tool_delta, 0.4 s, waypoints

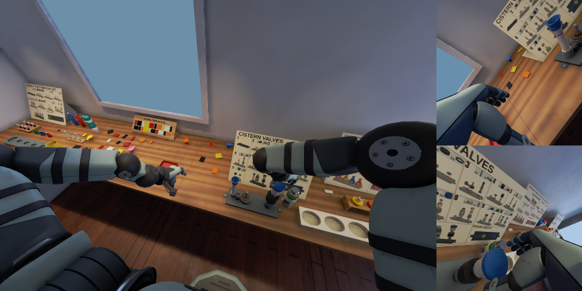R 251 519 321, 0 100 0, 93 0 37, 68, tips 13 -1 105, 17 79 106, 3 80 106, -11 80 102. L -175 559 345, 0 100 0, -36 0 -93, 81, tips 13 10 103, 18 -89 104, 3 -89 105, -11 -90 102. Base. Head 16 44. Camera 751, 0 70 72, 100 0 0

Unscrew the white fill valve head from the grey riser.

R499501546500500500501t500500500i500500500m500500500r500500500 L500500500 B500500500
